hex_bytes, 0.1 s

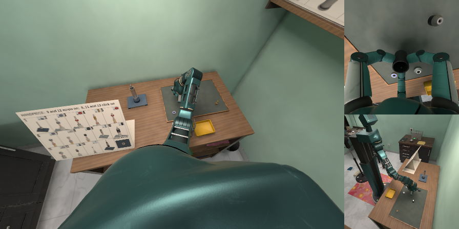R 56 623 505, 0 100 0, 78 0 -63, 28, tips 0 -24 135, 18 10 136, -19 11 136. Base. Camera 1493, 0 86 52, 100 0 0

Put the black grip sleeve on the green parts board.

7FF803812800800800E86800800800800800800800800800800800800
